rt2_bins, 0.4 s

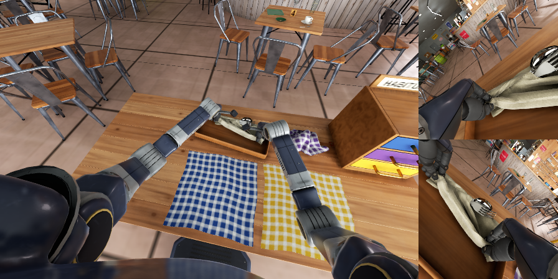R 603 -133 26, 0 0 -100, 100 0 0, 0, tips 16 41 125, 22 53 126, 4 49 126, -13 46 122, -28 49 110. L 683 91 30, 7 0 -100, -100 1 -7, 0, tips 17 -49 123, 22 -61 128, 5 -42 121, -12 -47 122, -27 -49 110. Base. Head 12 54. Camera 105 14 661, 57 12 -81, 20 -98 0

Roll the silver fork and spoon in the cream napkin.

0 128 129 128 128 128 128 254 128 128 128 128 128 128 128 128 128 128 128 128 128 128 128 128 128 128 128 128 128 255 128 134 132 128 125 130 128 128 129 128 128 128 128 128 128 128 128 128 128 128
